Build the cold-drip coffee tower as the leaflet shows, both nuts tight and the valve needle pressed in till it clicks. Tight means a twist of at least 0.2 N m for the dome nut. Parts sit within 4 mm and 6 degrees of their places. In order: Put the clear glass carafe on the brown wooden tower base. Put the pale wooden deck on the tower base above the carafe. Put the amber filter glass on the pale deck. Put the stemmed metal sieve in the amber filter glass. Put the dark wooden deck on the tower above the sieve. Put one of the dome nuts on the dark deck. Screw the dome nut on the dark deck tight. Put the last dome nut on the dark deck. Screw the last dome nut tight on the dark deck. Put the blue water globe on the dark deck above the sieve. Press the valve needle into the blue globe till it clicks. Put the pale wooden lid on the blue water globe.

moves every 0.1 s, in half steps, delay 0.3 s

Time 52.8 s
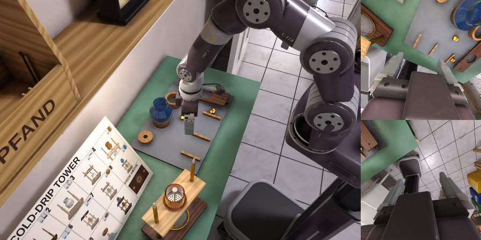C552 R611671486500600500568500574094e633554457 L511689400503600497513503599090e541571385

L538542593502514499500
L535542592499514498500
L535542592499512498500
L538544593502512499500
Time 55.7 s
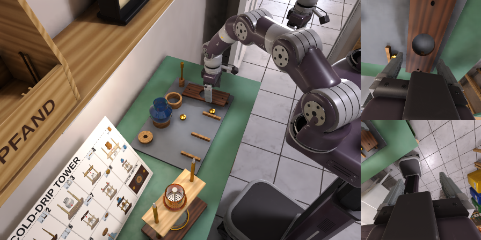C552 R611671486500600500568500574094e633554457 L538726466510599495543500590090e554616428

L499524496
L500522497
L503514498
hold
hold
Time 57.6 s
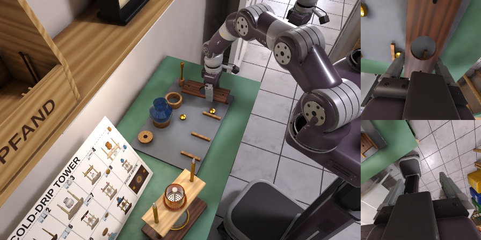C552 R611671486500600500568500574094e633554457 L537723464509600496541500591079e553612427

L480440414497474502500
L477442413498474501500
L476444412498472501500
L472446410498472501500
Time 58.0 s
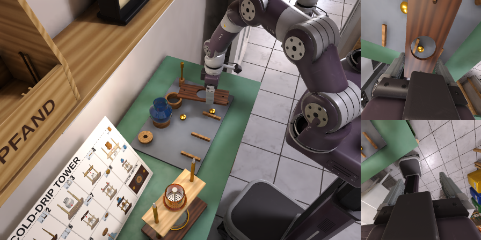C552 R611671486500600500568500574094e633554457 L533708446504600495523504597079e552594419

L469448410498472501500
Re502500499 L470450408498472501500e485448440
L470448411500472503500
L470446414500470503500
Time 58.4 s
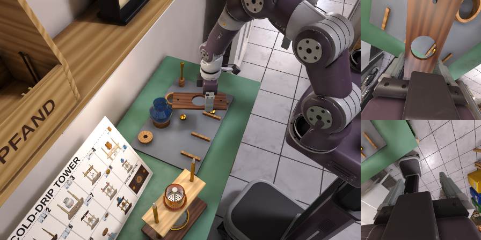C552 R611671486500600500568500574094e633554457 L527696427504600497502503600079e549580405

L470444414498470501500
L471442416498472501500
L472442417498472501500
L475442415498470501500
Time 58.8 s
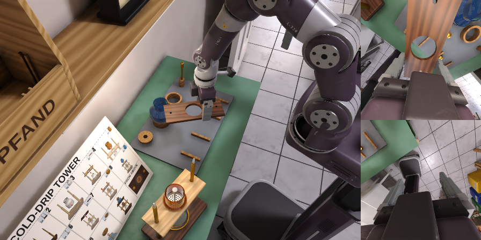C552 R611671486500600500568500574094e633554457 L521686410503600499483502598079e547568391

L477446413498470501500
L476452409498472501500
L475458405498472501500
L476462402497472502500
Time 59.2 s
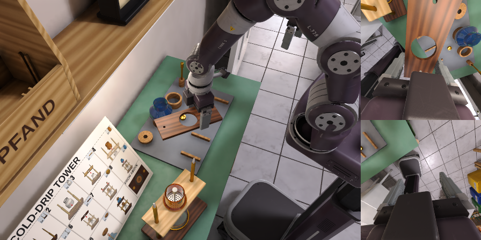C552 R611671486500600500568500574094e633554457 L515674392503600500462501592079e550559376

L474466400497474502500
L474472400498474501500
L476478402498476501500
L479484409497478502500
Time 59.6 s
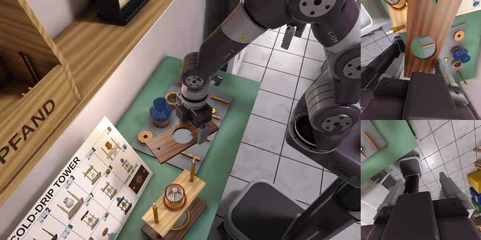C552 R611671486500600500568500574094e633554457 L509664369501600501440500580079e554555365

L482492417497480502500
L489500435497486502500
L491504453498490501500
L495508471498494501500
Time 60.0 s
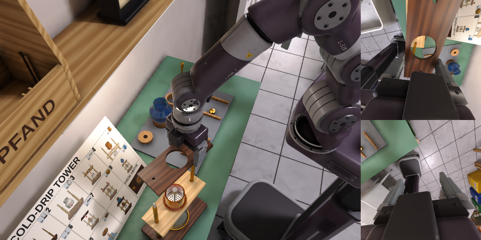C552 R611671486500600500568500574094e633554457 L504660351501600501428499570079e554554356

L498508484498496501500
L502508493
L502504499
L503502500
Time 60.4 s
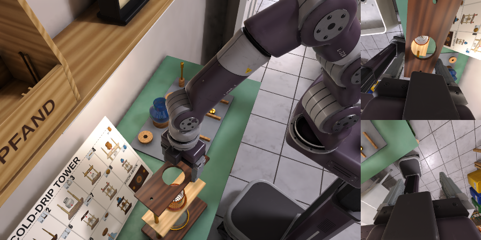C552 R611671486500600500568500574094e633554457 L502662340500600501423499563079e551556351

hold
hold
hold
hold
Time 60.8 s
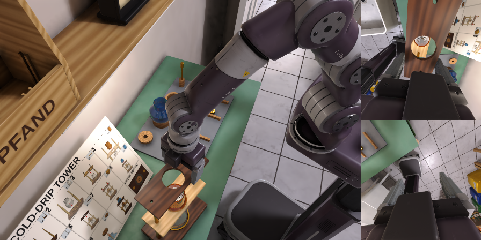C552 R611671486500600500568500574094e633554457 L502663339500600500422500563079e550557351

hold
L504496502
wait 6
L504500499
L507502499
L508502501500498500500
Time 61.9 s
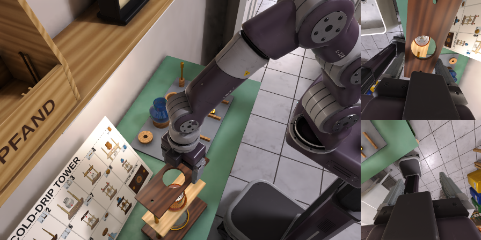C552 R611671486500600500568500574094e633554457 L502663340500600500422500563079e550557351

L506502501
L504506499
L503508500
L503508500
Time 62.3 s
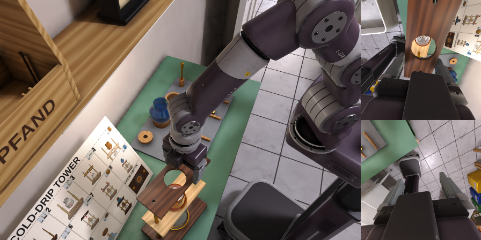C552 R611671486500600500568500574094e633554457 L503664340500600500422500562079e550557351

L503508500
L503506500
L501506502
L501508502
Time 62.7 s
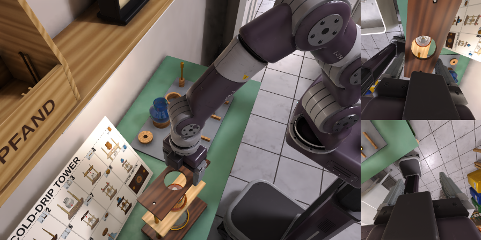C552 R611671486500600500568500574094e633554457 L503666339500600500422500562079e549558350

L503508500
hold
L502500499
hold
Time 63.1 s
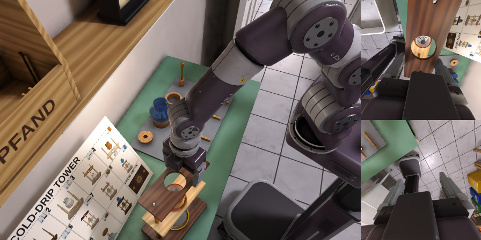C552 R611671486500600500568500574094e633554457 L503668340500600500422500562079e548559350

hold
hold
L503498500498500501514
L503498500498500501512
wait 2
